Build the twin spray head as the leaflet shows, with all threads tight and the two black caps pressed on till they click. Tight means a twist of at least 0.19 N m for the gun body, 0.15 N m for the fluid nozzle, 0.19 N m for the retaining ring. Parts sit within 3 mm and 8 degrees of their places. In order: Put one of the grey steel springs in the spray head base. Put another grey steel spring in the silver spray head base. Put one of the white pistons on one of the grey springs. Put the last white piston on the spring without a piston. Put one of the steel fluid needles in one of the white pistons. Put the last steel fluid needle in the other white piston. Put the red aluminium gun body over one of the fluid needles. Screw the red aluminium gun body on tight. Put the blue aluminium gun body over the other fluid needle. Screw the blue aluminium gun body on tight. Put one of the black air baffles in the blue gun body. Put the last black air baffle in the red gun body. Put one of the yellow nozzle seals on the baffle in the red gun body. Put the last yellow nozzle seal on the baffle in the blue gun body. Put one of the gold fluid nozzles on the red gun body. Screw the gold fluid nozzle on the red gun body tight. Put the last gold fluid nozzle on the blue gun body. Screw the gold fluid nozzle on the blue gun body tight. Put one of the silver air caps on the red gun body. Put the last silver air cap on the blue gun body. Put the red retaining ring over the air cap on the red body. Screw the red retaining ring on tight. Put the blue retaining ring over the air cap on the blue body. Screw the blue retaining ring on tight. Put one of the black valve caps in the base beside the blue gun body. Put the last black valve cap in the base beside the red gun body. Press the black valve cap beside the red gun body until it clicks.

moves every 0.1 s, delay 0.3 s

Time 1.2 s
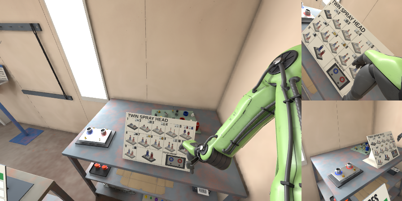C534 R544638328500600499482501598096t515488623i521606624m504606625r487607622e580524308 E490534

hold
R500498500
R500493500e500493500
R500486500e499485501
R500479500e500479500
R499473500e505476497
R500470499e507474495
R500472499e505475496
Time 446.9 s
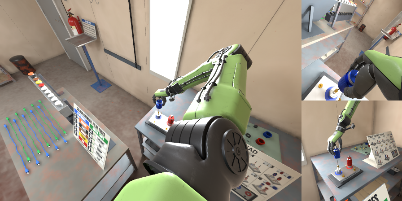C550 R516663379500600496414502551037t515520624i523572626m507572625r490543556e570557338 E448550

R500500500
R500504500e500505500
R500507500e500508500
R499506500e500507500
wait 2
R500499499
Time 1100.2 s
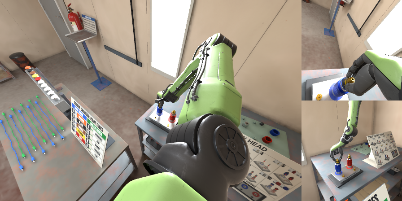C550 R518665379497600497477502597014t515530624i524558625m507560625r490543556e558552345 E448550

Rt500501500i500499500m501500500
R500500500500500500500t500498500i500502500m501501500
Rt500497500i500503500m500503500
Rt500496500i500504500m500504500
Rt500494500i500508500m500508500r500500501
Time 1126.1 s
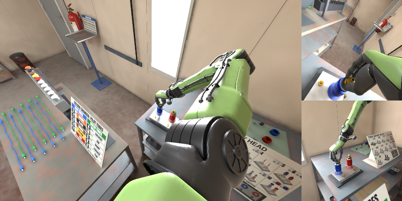C550 R518665379500600500425500567010t513531624i525555626m506558625r490540559e573560336 E448550

R501500500498516503500t508535483i494482491
R501499500497516502500t507528489i495485494m497485493r500501499
R500499500498515497500t508528489
R498500500499515495500t508527489m496484492r500501500
R498500500500515497500t507531487i494481491m497482491
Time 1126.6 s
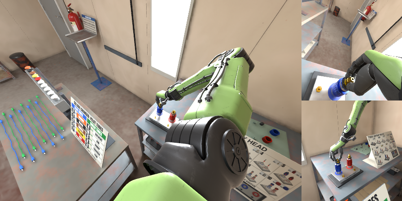C550 R518665379498600498447500585010t512532624i527554625m509560625r490542556e572559337 E448550

R499500499501516501500t506526490i496484493m499487494
R501500500500516505500t505528489i498482492
R501500499499513506500t502528489i500480492
R500500499499507504500t501532486i497480491m500487493
Rt501529488i497482492m499488494
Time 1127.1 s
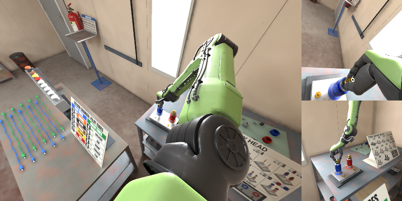C550 R518665379499600498473501596011t518531624i522557626m505557625r490543556e558552344 E448550

Rt502532486i495481492m499486493
Ri493486493
Rt503528488i495486493m500487493
Rt503531487i494487494m499485493
Rt502519494i497491497m500491496
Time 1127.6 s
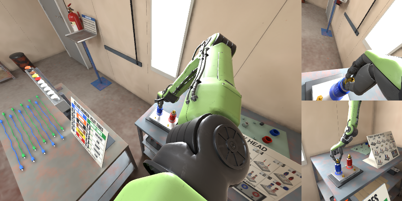C550 R518665379495600498481501598009t516531624i526552625m506558625r490543556e557551345 E448550

Rt500503499i501497499m501498499
Rt500498500i501500500m501501500
Rt500497500i501501499m501503500
Rt500497500i500503499m500504500
Rt500495500i501508500m500506500r500499502
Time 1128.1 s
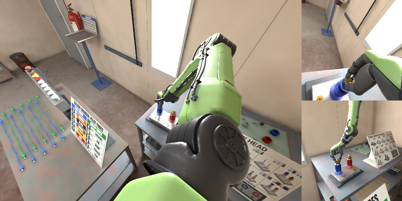C550 R518665379494600498481501598010t516531624i525555626m505559625r490543556e557551345 E448550

Rt500492500i500517500m500510500r500499505
Rt499496500i499513500m501507500r500497506
Ri497507500r500498507
hold
R499500499500498499500t500501500r500500503
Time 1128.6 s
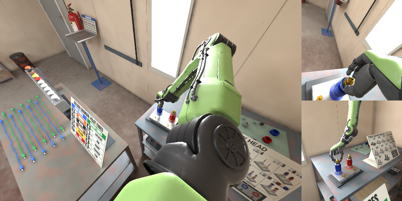C550 R518665379494600498481501598026t516524624i527564625m506566625r490542558e557551345 E448550

R499500499500492496500i500499500
R499500499500487494500r500500501
R499500500500485495500
R500499500499484498500
R501498500500484503500
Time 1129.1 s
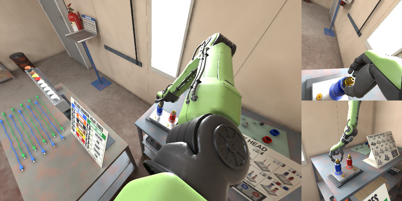C550 R518665379498600497474502597032t515523624i524570625m506570625r490540565e557551345 E448550

R501499499501484505500
R500500498502484503500
R499501499502485499500
R498501500502485498500
R498501501501484498500
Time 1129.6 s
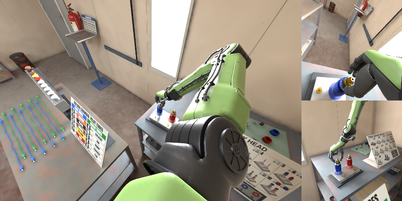C550 R518665379498600498448501585032t515523624i524570625m506570625r490540566e569557339 E448550

R500501500500484500500
R501500500500485500500
R500499499502485500500
R499499499503485499500
R499499499504485499500
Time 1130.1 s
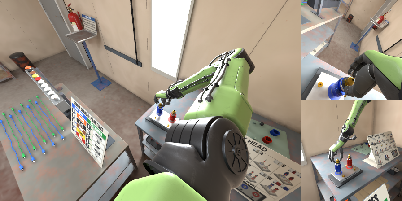C550 R518666379501600500426501568032t515523624i524570625m506570625r490540566e573559336 E448550

R499499499505484498500
R499500498506484498500
R500500498506487498500
R500500499503493499500
hold
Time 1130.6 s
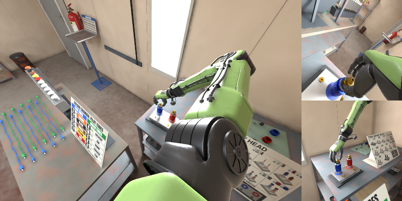C550 R517665379502600507410499544032t515523624i524570625m506570625r490540566e573561336 E448550

hold
hold
Rt500505500i500495500m500495500
hold
Rt500505500i500495500m500495500
Rt500504500i500495500m500495500
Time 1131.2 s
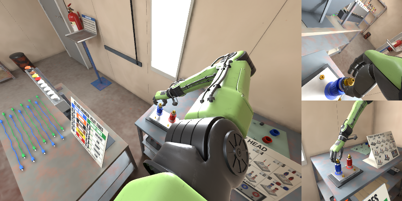C550 R517665378502599511407498536032t515523624i524570625m506570625r490540566e574561335 E448550

Rt500499500i500495500m500495500
Rt500499500i500495500m500495500
Ri500495500m500495500
Ri500495500m500495500
Ri500495500m500500499
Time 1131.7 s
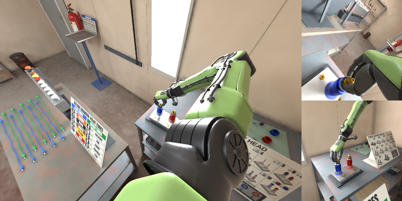C550 R517665378502599511407498536019t515528625i524562625m506562625r490540566e574561335 E448550

Ri499494500m500501499
R501500500499502500500t500505499i499497499m500497499
R501500500497508501500t501518496i498493497m499491497r500500498
R501501501495513502500t502525492i497489495m499487495r500500497
R501501501495516502500t503527490i497487494m499486493r500500497
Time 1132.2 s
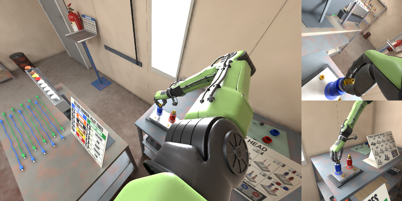C550 R517665378502599511407498536016t515527625i524556626m507559625r490540566e574561335 E448550

R501501501495516502500r500500497
R501501501495516501500t503527490i497486494m499485493r500500497
R501501501496515501500t504530487i496485493m499484492
R500501500498515500500t505534485i496483492m498482491r500501497
R500501499500516500500t505535483m498481490
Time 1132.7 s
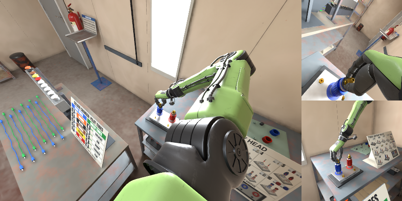C550 R518665379501600503417499555011t515530624i524555625m506558625r490540562e573560336 E448550

R500500498500516500500r500501497
R500500498499516501500t507536483i492489494m495480489
R501500501498515503500
R501499501497515502500t505532485m500478488r500501499
R501499501498516497500i495486493m500480489
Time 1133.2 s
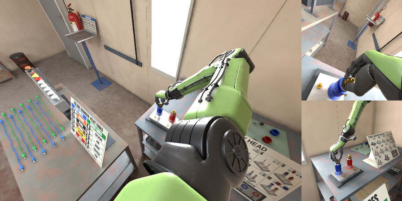C550 R517665379500600500433500574008t513531624i528550624m507558625r490541558e572559337 E448550

R500500502499516495500
R500501502500516497500t503531486i496482492m501478487r500501499
R501501501501516501500
R503500501500515505500t500531486m503480489
R503500500499513506500t499528488i498483492m502481489
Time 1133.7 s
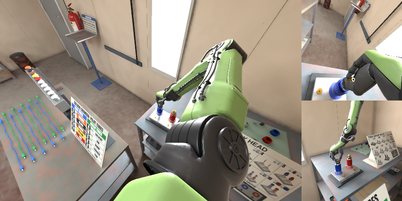C550 R518665378501600497459503591008t518533623i522555625m502558625r490543556e564553342 E448550

Rt499531485i498482491m502480488
Rt499532485i497483492
R501500499500500500500i495485493
hold
hold
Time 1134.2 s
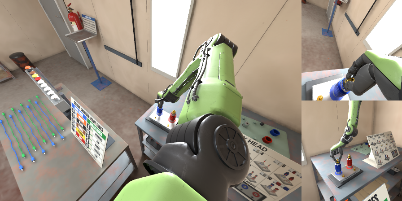C550 R518665379494600498481501598008t518532624i525553625m505558625r490543555e558552344 E448550

Rt498520493i497491496m501487493
Rt500503499i500498499m501498499
Rt500499500i501500500m500501500
Rt500498500i501501499m500503500
R500501500t500497500i501502499m500503500
Rt499494500i501508499m500506500r500499502
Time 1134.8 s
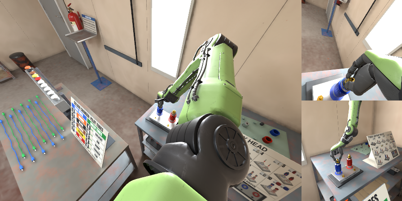C550 R518665379494600498481501598009t518532624i525554625m504558625r490543555e558552344 E448550

Rt498491500i501515500m501511500r500499505
Rt498495501i498514501m502508500r500499505
R500500500500500500500i497507501r500499505
Rt499500500r500499505
R499500500500498499500i499499500m501500500r500499504
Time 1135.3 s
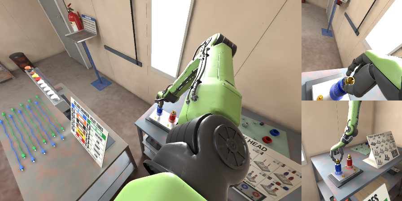C550 R518665379494600497481501598025t517525624i527564624m504566625r490542558e557552345 E448550

R499500500501492496500r500499503
R498500500501487493500r500499502
R499500499500484495500
R500499499499484499500
R502499499500485504500
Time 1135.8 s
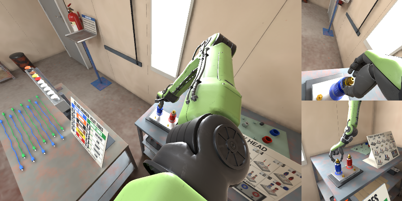C550 R518665379497600498477502597032t516523624i524571625m506570625r490541565e557551345 E448550

R501500499501485505500
R500501499502484502500
R498501500502484498500
R497501500501485498500
R498500500501485499500
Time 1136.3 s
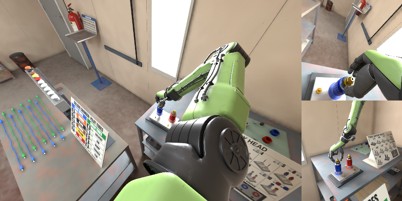C550 R518665379498600498451501587032t516523624i524570625m506570625r490540566e569557338 E448550

R500500500500484500500
R501500499500484500500
R501500499502485500500
R500499499504485499500
R499499499505485498500
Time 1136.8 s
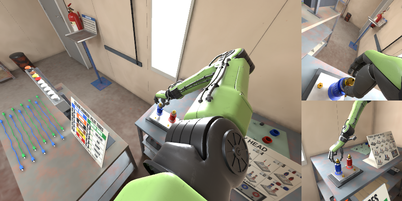C550 R518666379501600500428501570032t516523624i524570625m506570625r490540566e573559336 E448550

R499499499505485498500
R499500498505484498500
R500499498505487498500
R500500499503493499500
R500500500501498500500
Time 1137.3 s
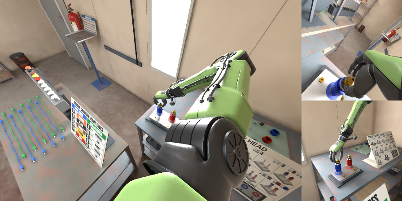C550 R518665379502600506412499548032t516523624i524570625m506570625r490540566e574561335 E448550

hold
hold
Rt499504500i500496500m500495500
hold
Rt500504500i500496500m500495500
Rt500504500i500496500m500495500
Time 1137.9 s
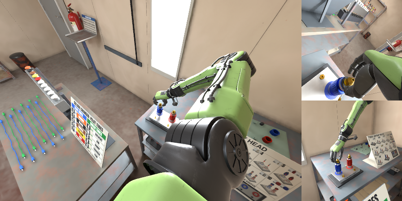C550 R518665378503599511407498536032t516523624i524570625m506570625r490540566e574561335 E448550

Ri500496500m500495500
Rt500503500i500495500m500495500
Rt500499500i500495500m500495500
Ri500495500m500495500
Ri500495500m500500499
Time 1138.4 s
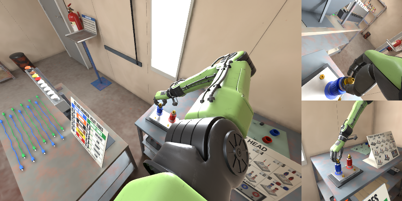C550 R518665378503599511407498536020t515528624i524564625m506562625r490540566e574561335 E448550

Ri500495500
R500500499499502500500i500495500
R500500500497508501500t501510498i499495498m500494498r500500499
R500500501495513502500t502521494i497491496m499489496r500500497
R501500501494515502500t502519494
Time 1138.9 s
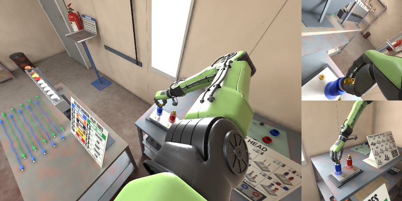C550 R518665378503599511407498536016t515527624i524557626m506560625r490540566e574561335 E448550

R501500501495515502500t503522493i498490496m499489496r500500497
R501500502496516502500t503525491i498488494m500488494r500500497
R501500501497516501500
R501501501498516500500i497489495r500500497
R500501500499515499500t504526490i496488495m499486493
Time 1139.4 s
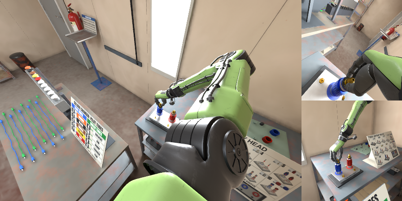C550 R518665379501600503416499555011t515530624i524556625m506558625r490540563e573560336 E448550

R500500500500516500500r500501497
R501500500499516502500t505530488i497486494m498485493
R501500500498516503500t504524491i498488495m498487494r500501498
R502499500498515501500t505526490m499486494r500501498
R501499501498515497500r500501499
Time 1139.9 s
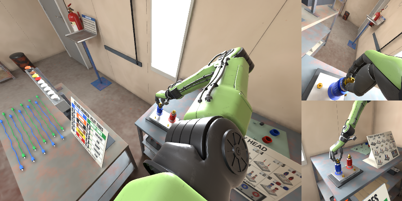C550 R518665379501600500435501576011t514530624i523556625m507559625r490540559e572559337 E448550

R500499500499516495500t505528488i496486494m500484492r500502499
R499500500501516497500t505531486i495483492m499482490
R499500499501515501500t505533485m498481490
R501500499500515505500
R502500499499513507500t508531487i497486494m496482491
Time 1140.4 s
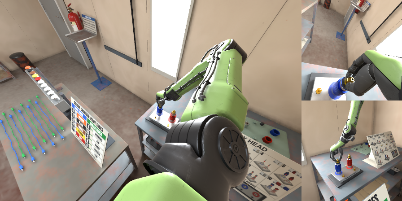C550 R518665379500600497456503590011t515531624i525556625m507559625r490542556e563553342 E448550

R502500500499508504500t509534484i497483492m498480489
R501500500m500482490
hold
Rt506533484
hold
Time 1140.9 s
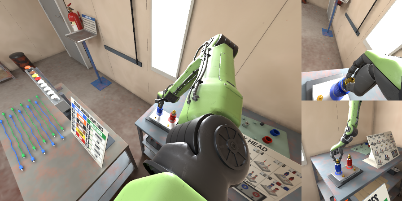C550 R518665379494600498481501598009t514531624i524556625m502557624r490543555e559552344 E448550

hold
Rt502522492i496490496m497489494
Rt500504499i499498499m499498499
Rt500499500i500501500m501501500
Rt501497500i501503500m501502500
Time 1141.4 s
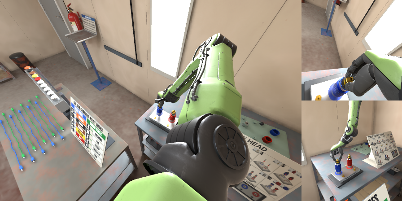C550 R518665379495600498481501598011t516531624i526556625m509558625r490543555e557552345 E448550

Rt501497500i501504500m501503500
Rt501495500i500509500m500507500r500499502
Rt500493500i499511500m500511500r500499505
Rt500496500i498509500m498509500r500499505
Ri498505500m498504500r500499505
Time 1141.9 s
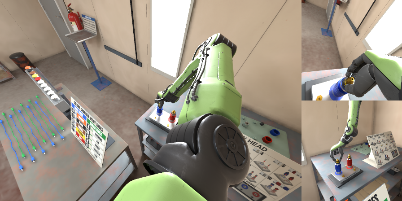C550 R518665379494600498481501598016t515528624i527558625m509561625r490543555e557552345 E448550

Rt500501500m498500500r500499505
R500500500500498499500r500499504
R499500500500492496500i499500500r500499503
R499500500500487493500
R499499499500484494500
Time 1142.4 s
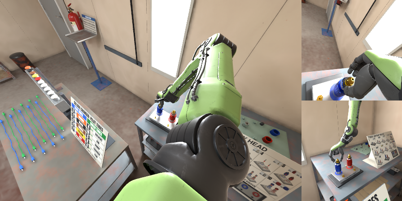C550 R518665379494600498481501598033t516522624i525570625m507571625r490542562e557552345 E448550

R500499499499484498500
R501499499500485504500
R501500500501485506500
R500501499502484503500
R499501499502484499500
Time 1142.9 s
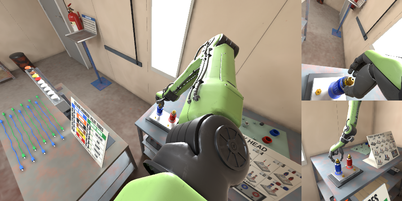C550 R518666379502600497463504593032t516523624i524570625m506571625r490540566e561552343 E448550

R497501499502485497500
R498500500501485498500
R500500500500484500500
R501500499500484501500
R501499499502485500500
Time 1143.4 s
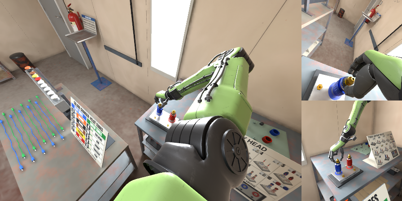C550 R518666379500600499437501578032t516523624i524570625m506571625r490540566e572559337 E448550

R500499499503485499500
R499499499504485498500
R499499499506485498500
R499500498506484498500
R500500498505487498500
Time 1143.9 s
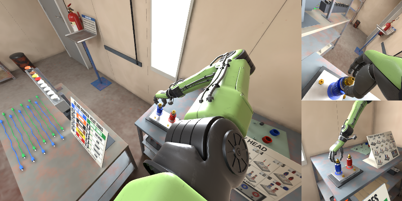C550 R517665379501600502418500557032t516523624i524570625m506571625r490540566e573560336 E448550

R500500499503493499500
hold
hold
Ri500499500m500498500
Rt499503500i500496500m500495500
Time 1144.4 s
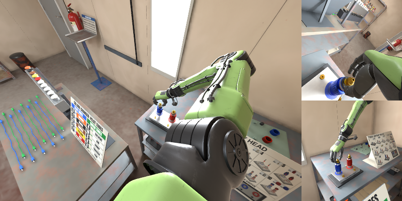C550 R517665378503599511407499537032t516523624i524570625m506571625r490540566e574561335 E448550

hold
Ri500496500m500495500
Rt500503500i500496500m500495500
Ri500496500m500495500
Rt500503500i500496500m500495500
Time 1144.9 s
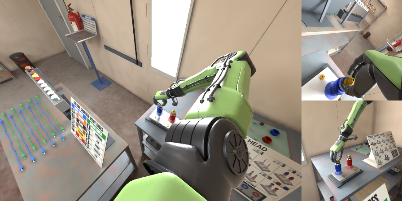C550 R517665378503599511407498536026t515526624i524567625m506566625r490540566e574561335 E448550

Rt500503500i500496500m500495500
Ri500496500m500495500
Rt500498500i500496500m500500499
Ri500496500m500501499
Ri500496500
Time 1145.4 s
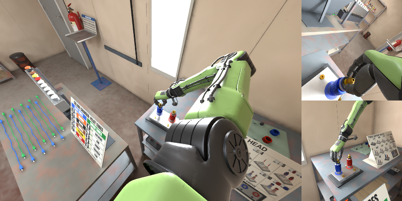C550 R517665378503599511407498536017t515528624i524561625m506560626r490540566e574561335 E448550

hold
R501499500498505501500t501512498i499495498m500495498r500500499
R501500501495511502500t502526492i497489495m499488495r500500497
R501500501494514502500t503532487i497485493m499485493
R500500501495515502500t503523492i497488495m499488495r500500497
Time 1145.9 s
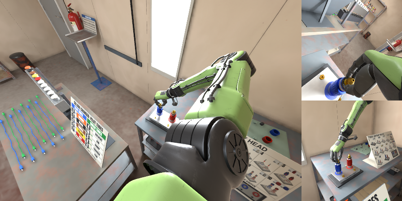C550 R517665378503599511407498537017t515527624i524557626m506560625r490540566e574561335 E448550

R500500501495516501500r500500497
R500500502496516501500t504522492m500488494
R501501502498516500500r500500497
R501501501499516500500t506526489i498487494m499487493
R501500501500516500500t508530487i497486493m498485492r500501497
